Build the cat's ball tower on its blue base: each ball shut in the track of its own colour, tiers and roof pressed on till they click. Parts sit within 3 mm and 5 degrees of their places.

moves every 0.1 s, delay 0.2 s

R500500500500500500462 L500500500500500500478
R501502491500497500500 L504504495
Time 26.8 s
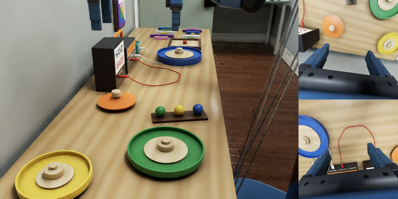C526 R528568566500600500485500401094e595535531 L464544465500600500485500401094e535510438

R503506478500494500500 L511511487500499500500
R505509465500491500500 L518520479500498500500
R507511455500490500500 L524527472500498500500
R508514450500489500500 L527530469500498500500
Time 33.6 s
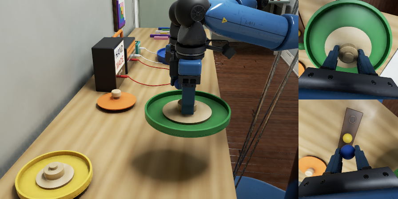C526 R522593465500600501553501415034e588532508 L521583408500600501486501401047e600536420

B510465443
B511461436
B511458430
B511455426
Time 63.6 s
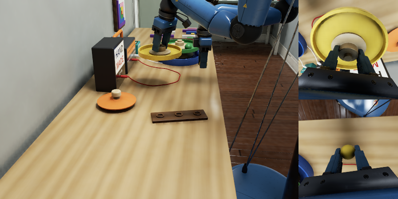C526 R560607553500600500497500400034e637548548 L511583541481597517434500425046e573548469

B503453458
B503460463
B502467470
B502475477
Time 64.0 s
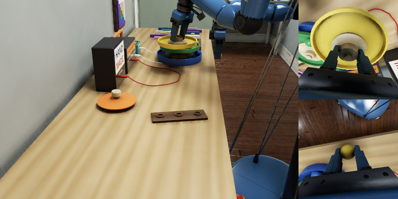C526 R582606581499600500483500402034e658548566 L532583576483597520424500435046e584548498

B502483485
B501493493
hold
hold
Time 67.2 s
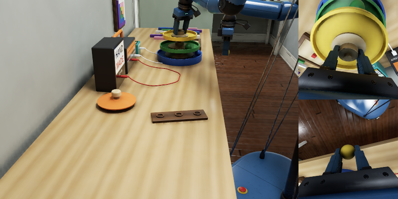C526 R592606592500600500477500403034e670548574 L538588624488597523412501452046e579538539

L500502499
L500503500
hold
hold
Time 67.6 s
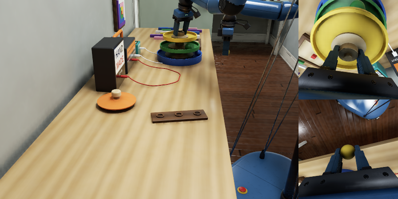C526 R592606592500600500477500403034e670548574 L538589624488597523412501452046e579538539

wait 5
L500499500500500500518
hold
hold
hold
hold
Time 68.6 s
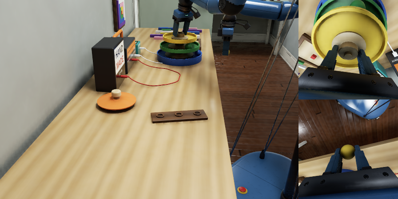C526 R592606592500600500477500403034e670548574 L538589624488597523412500452059e579538539

hold
L500502500
L501507500
L501509500
L500508500
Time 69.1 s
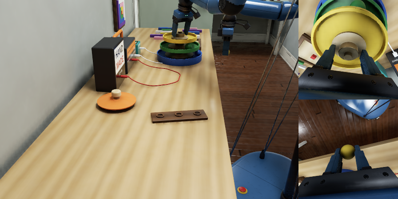C526 R592606592500600500477500403034e670548574 L538590624488597523412500452064e579538539

L500508500
hold
L500501500
L500489500
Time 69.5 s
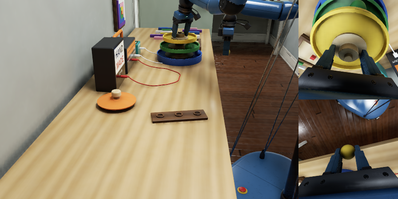C526 R593606592499600501477500403034e670548574 L538591624487596523412500452065e579538539

L497476494500500500495
L491469480
R497494501 L486476466500498500500
R490486505500501500500 L481489457500497499506
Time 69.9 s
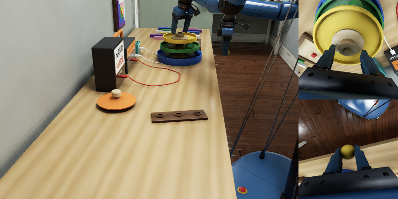C526 R592607593500600500477500403034e670548574 L537585623487597523412500452064e579539538

R481480512 L478500453500497499500
R472477519500501500500 L477505453500497500500
R466477524 L476506454499496500500
R466478526500502500500 L477507455499496500500
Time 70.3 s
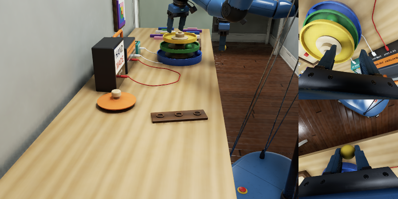C526 R586600596499600500476500403034e665548575 L529581603487597523414501449060e579543528

R466479526 L478508455500496500500
R465480525501501500500 L479509454500496501500
R464480525501501500500 L478508452499496501500
R463480526 L478506452499496500500
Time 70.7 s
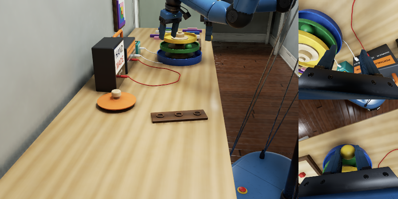C526 R571591608500600500473500404034e648543581 L518584584486597522417501444060e581546517

R467484523500501500500 L478506452500496500500
R475490517500502500500 L477507452500496500500
R486495511 L477507452499496500500
R495498505 L478508452499495501500
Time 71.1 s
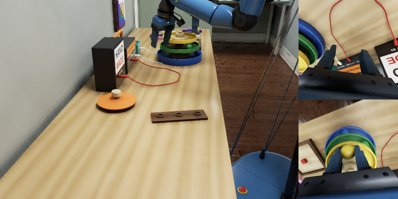C526 R556583618500600500472500404034e631534589 L508587562485597521421501439060e584547509

L479508453500495501500
L480507453500496500500
L479507453499496500500
L478507454499496500500
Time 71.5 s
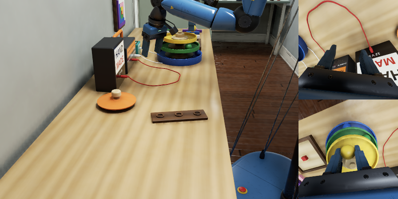C526 R553582620500600500471500404034e628531591 L499591541483596521425501434060e584548505

L478507455499496500500
L478507455499496501500
L478507455499496501500
L478506454499497500500
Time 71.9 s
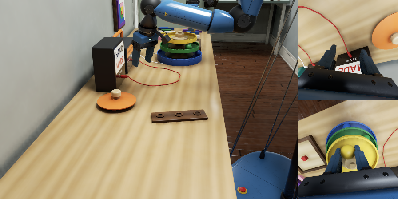C526 R553583620500600500471500404034e628531591 L489594521482597519429501430060e579547502

L481506459500497500500
L485505468500496500500
L490503480
L496500492
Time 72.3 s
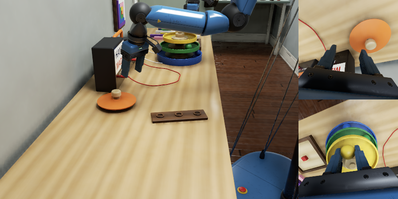C526 R553583620500600500471500404034e628531591 L480597502481597518433501426060e571545499

hold
hold
hold
L500500500
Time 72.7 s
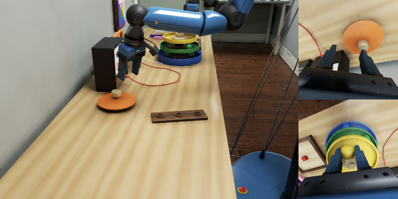C526 R553583620500600500471500404034e628531591 L478597498481597518434501425060e569544497

hold
R499500499 L499501500
hold
hold
R501499500
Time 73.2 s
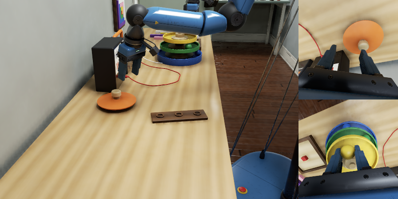C526 R553583620500600500471500404034e628531591 L478598498481597517434501425060e569544497

hold
R500501500
R500511499
R500520499
R500520499
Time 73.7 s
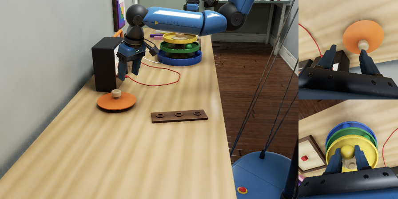C526 R553583620500600500471500404034e628531591 L478598499481597517434501425060e569544497

R500514499500500501515
R500507500500500501514
hold
R500499500
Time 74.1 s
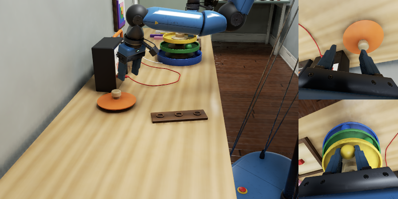C526 R553591619500600500471500404034e628532591 L478598499481597517434501425060e569544497

hold
hold
R500498500 L499499500500499500500
R501489500 L493498496
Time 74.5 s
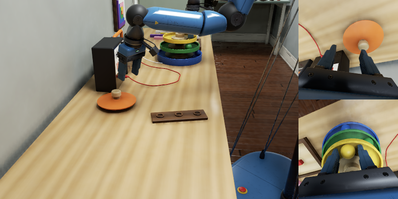C526 R553591619499600500471500404048e628532591 L478598498481597517434501425060e569544497

R503479501500500500540 L486498491500498500500
R512477509500500500540 L479500487
R523481518500500500540 L475502485500498500500
R531492525500500499540 L480506488
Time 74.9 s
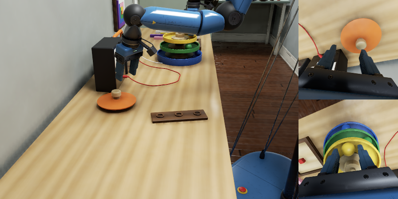C526 R554586619499600500471500404048e629532591 L475597497481597517435501424060e565543496

R535501529500500499538 L489508493
R536506530 L496505498
R536508529 L499501500
R535510527
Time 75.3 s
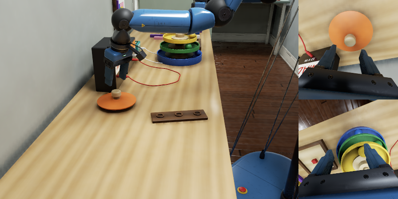C526 R566582629500600500471500404085e637536593 L466600492481597517436501423060e557539494

R532512525
R525513519
R516512513
R508508507500500500500
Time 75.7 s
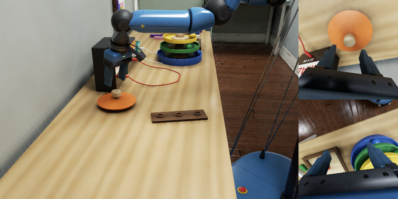C526 R581587642500600500471500404094e646539595 L466600492481597517436501423060e556539494

hold
R500500500
hold
L501501499
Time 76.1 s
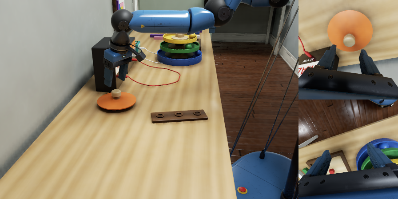C526 R586590645499600500471500404094e648540596 L466600492481597517436501423060e557539494

L501510499
L501520500
L501524500500499501500
L501523499
L501519499
